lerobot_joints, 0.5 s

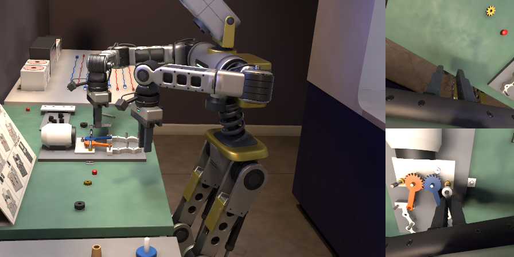R joints 84 19 -81 88 -96 97 -117, 464 -45 975, 0 0 -100, 8 -100 0, 9. L joints 122 67 -117 110 -78 89 48, 400 320 1032, 0 0 -100, 14 -99 0, 26. Torso joints 428. Base. Camera 776 1571 1547, -36 -87 -33, -93 36 7
{"right_j1.pos": 83.6, "right_j2.pos": 19.5, "right_j3.pos": -80.9, "right_j4.pos": 87.7, "right_j5.pos": -96.2, "right_j6.pos": 96.5, "right_j7.pos": -116.9, "right_grip.pos": 8, "left_j1.pos": 121.6, "left_j2.pos": 67.2, "left_j3.pos": -116.6, "left_j4.pos": 110.0, "left_j5.pos": -77.9, "left_j6.pos": 88.8, "left_j7.pos": 47.8, "left_grip.pos": 24, "t1.pos": 427.9, "forward.pos": 0.0, "left.pos": 0.0, "turn_left.pos": 0.0}

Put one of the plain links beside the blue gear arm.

{"right_j1.pos": 82.5, "right_j2.pos": 19.5, "right_j3.pos": -81.6, "right_j4.pos": 87.7, "right_j5.pos": -97.2, "right_j6.pos": 95.4, "right_j7.pos": -116.5, "right_grip.pos": 0, "left_j1.pos": 121.6, "left_j2.pos": 67.3, "left_j3.pos": -116.6, "left_j4.pos": 110.0, "left_j5.pos": -77.9, "left_j6.pos": 88.8, "left_j7.pos": 47.8, "left_grip.pos": 24, "t1.pos": 427.9, "forward.pos": 0.0, "left.pos": 0.0, "turn_left.pos": 0.0}
